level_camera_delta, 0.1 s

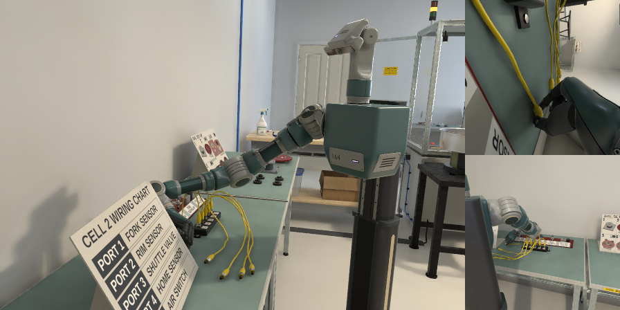R -152 522 1103, -1 71 -71, 100 0 -1, 4, tips 15 33 125, 15 61 126, 6 44 74, -10 40 66, -21 39 60. Base. Camera 535, 1 18 98, 100 -3 0

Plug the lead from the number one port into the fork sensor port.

R500500500500500500496t501512495i502487495m500500499r500500500l500500499
